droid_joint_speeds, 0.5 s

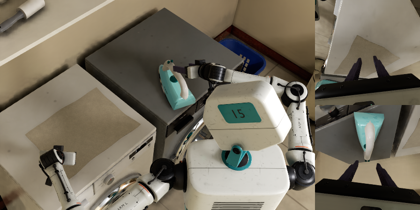R joints 106 8 -97 82 -116 53 -109, 632 121 198, 68 40 -61, -38 91 17, 70. L joints 92 135 -90 109 108 -62 -34, 252 615 70, 57 -4 -82, 6 100 0, 46. Torso joints 303. Camera -664 366 1567, 62 -7 -78, -3 -100 7

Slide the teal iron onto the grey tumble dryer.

[-0.12, -0.09, -0.06, -0.15, -0.08, -0.11, -0.02, 0.45, 0.00, 0.00, 0.00, 0.00, 0.00, 0.00, 0.00, 0.64, 0.000]
